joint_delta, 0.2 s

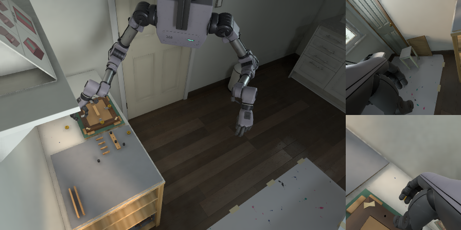R joints -11 32 90 -2 -56 62, 402 -545 97, 2 -2 -100, 67 -74 3, 35, tips 15 22 124, 23 72 125, 5 72 125, -11 40 66, -27 38 59. L joints -20 42 122 25 -59 24, 401 401 202, 1 -1 -100, -100 1 -1, 34, tips 15 -23 124, 23 -71 125, 5 -71 125, -11 -40 66, -27 -38 60. Torso joints 709. Base. Camera 1228 66 1142, -68 -4 -73, -14 99 8

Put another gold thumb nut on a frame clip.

R530541422545547486501t501500500i500500500m500500500r500500500l500499500 L500500500499500500501t500500500i500500500m500500499r500500500l500500499 B500500500
